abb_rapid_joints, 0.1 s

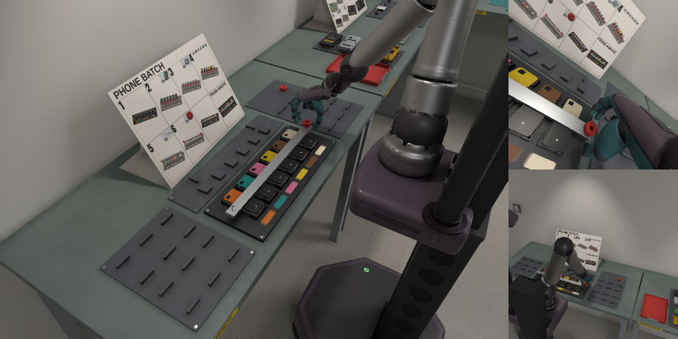R joints 78 21 51 139 -15 -5 -15, 384 -118 51, -1 -1 -100, 100 -6 -1, 51, tips 15 14 124, 24 80 125, 6 80 125, -10 40 66, -21 39 59. Torso joints 680. Camera 5 819 737, 39 -64 -67, -85 -52 0
MoveAbsJ [78.1,20.7,51.2,138.7,-14.8,-4.8,-15.4], vmax, fine, tool0;
g_MoveTo 50.6;
Set_thumb [14.9,14.3,124.3];
Set_index [23.5,80.0,125.0];
Set_middle [6.1,79.9,125.4];
Set_ring [-10.1,39.8,65.5];
Set_little [-21.2,38.8,59.5];
Set_torso [679.8];

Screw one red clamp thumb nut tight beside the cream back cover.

MoveAbsJ [95.9,36.2,67.9,133.9,-29.6,7.7,-26.5], vmax, fine, tool0;
g_MoveTo 50.4;
Set_thumb [14.8,14.5,124.3];
Set_index [23.5,79.8,125.0];
Set_middle [6.1,79.9,125.5];
Set_ring [-10.1,40.1,66.3];
Set_little [-21.0,38.8,59.5];
